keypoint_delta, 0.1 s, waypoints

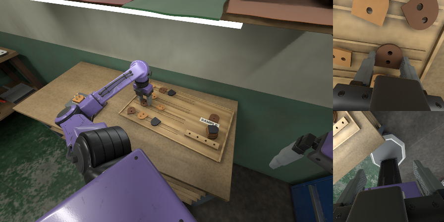R 254 269 51, 0 100 0, 64 0 -77, 94. L -121 565 535, 0 100 0, -86 0 51, 50. Base. Head 50 51. Camera 597, 0 78 63, 100 0 0

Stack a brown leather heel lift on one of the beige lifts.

R500500500 L499461500508500495491500504 B499500500 E496497
